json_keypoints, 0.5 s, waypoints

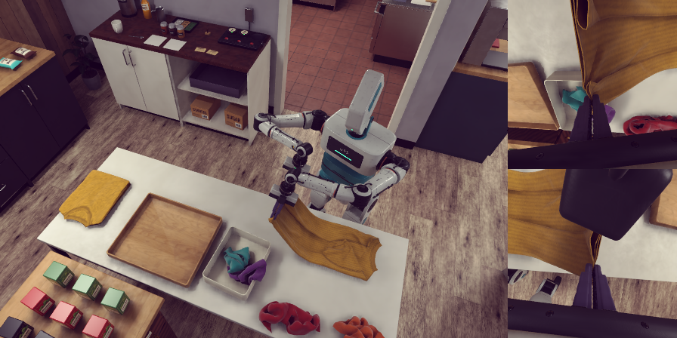R 386 -147 246, 24 -12 -96, 39 -90 21, 4. L 575 -69 245, 38 -5 -92, -39 90 -21, 4. Base. Camera 1293 517 1721, -45 -45 -77, -70 71 -1
{"right": {"points": [356.6, -132.0, 361.2, 380.9, -136.1, 243.2, 390.1, -157.6, 248.2]}, "left": {"points": [529.9, -62.9, 356.3, 570.6, -58.3, 242.9, 579.9, -79.9, 247.9]}, "base": [0.0, 0.0, 0.000]}

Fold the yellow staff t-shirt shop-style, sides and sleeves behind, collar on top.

{"right": {"points": [357.4, -133.0, 379.4, 382.3, -138.6, 261.7, 390.3, -157.4, 266.1]}, "left": {"points": [530.5, -63.3, 374.3, 571.9, -60.1, 261.2, 580.1, -79.2, 265.6]}}
